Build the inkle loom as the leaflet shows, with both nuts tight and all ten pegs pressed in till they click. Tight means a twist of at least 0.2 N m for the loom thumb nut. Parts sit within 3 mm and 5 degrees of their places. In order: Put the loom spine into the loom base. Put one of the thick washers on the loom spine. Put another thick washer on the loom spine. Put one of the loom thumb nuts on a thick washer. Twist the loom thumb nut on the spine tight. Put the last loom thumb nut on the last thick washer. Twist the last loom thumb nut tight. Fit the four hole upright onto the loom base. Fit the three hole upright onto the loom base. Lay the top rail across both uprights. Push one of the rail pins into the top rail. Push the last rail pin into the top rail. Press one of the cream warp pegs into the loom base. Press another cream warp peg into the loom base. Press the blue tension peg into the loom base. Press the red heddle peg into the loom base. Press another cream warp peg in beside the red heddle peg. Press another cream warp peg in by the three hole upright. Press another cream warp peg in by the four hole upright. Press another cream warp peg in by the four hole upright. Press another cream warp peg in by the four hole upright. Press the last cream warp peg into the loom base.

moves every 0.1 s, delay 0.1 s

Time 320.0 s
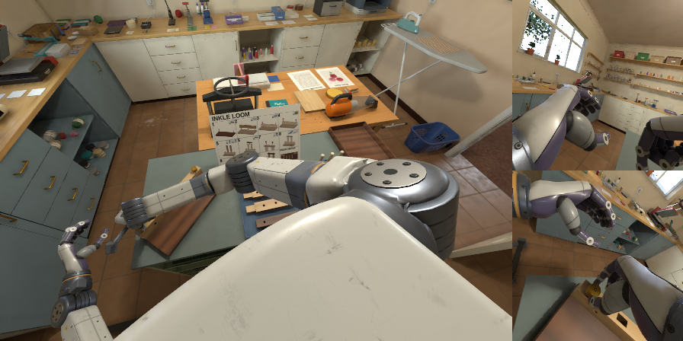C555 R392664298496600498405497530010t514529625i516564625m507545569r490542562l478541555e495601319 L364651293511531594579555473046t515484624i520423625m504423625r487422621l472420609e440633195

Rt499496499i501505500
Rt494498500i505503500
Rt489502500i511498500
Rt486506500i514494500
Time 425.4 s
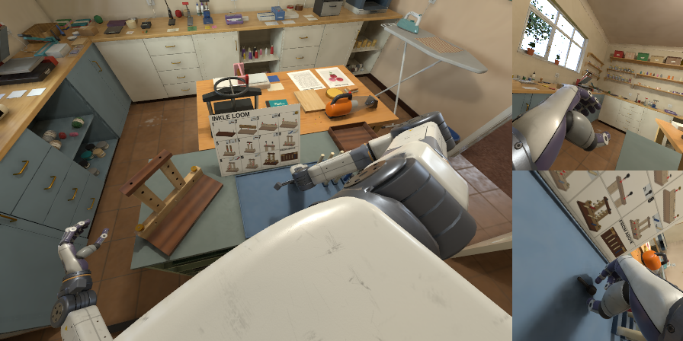C555 R552680359528596503483502599018t515524624i515571625m507544574r490541565l478540559e601575328 L364650293511531594579555473046t515484624i520423625m504423625r487422621l472420609e440633195

R505498500498505525500
R505498501498506525500
R505498501498506525500
R505499500499506525500
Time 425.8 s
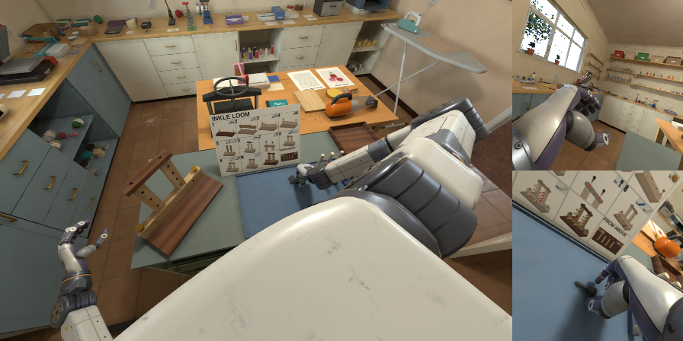C555 R553679359499600500489500599018t515524624i515571625m507544574r490541566l479539560e607566326 L364650293511531594579555473046t515484624i520423625m504423625r487422621l472420609e441633195

R505499499498505522500
R504499499498504517500
R502499500499502511500
hold
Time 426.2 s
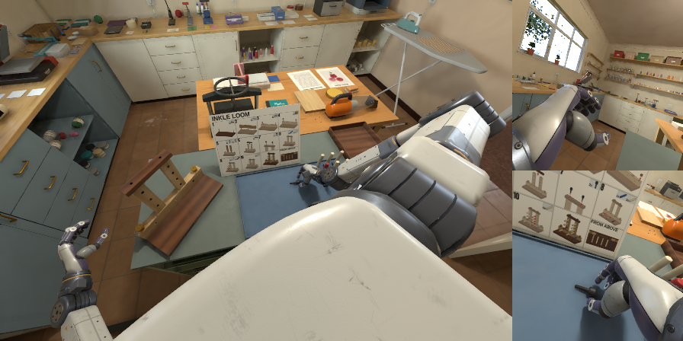C555 R553678359469595498496501600018t515524624i515571625m507544574r490541566l479539560e609562325 L364650293511531594579555473046t515484624i520423625m504423625r487422621l472420609e440633195

hold
hold
R499502500500499500500
R499505501500498500500
R499507502500497500500
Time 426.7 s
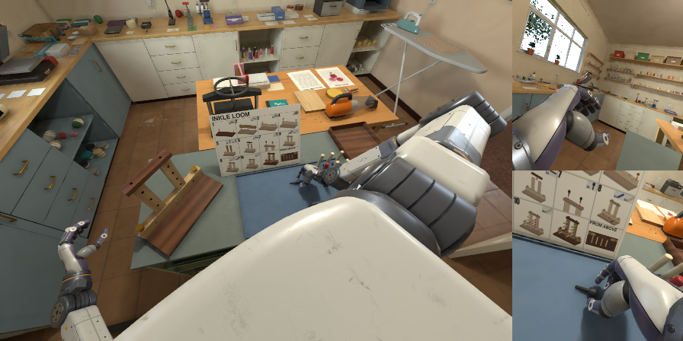C555 R553678359465594498496501600018t515524624i515571625m507544574r490541566l479539560e609562325 L364650293511531594579555473046t515484624i520423625m504423625r487422621l472420609e441633195

R499508502500496500500
R499507501
R500505500
hold
